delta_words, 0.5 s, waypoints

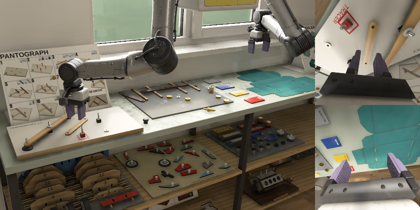R 549 410 1808, 0 100 0, 87 0 50, 94. L -293 525 1174, 2 100 3, -95 0 33, 35. Base. Camera 600, 1 38 93, 100 -2 0

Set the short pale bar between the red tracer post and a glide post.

R right 0 tipaway 0 L left 2 down 42 away 2 tipnear 2 ccw 2 tipleft 1 B500500500
